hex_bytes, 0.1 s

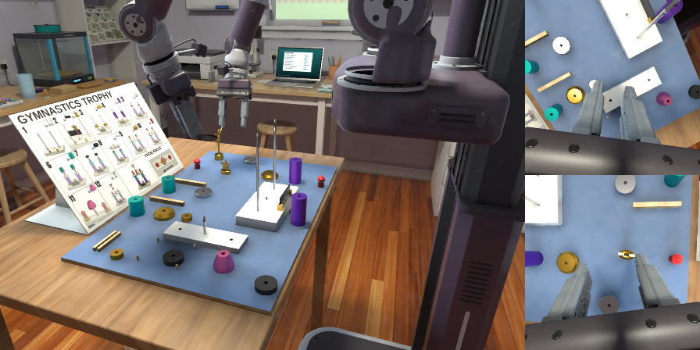R -88 305 1078, -7 91 -41, -99 0 16, 54. L -149 227 765, 29 94 18, 54 0 -84, 24. Base. Camera 471, 0 40 92, 100 0 0

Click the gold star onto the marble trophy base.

81182C8407C782487B6CF7D37D482A850846737BEB800800800
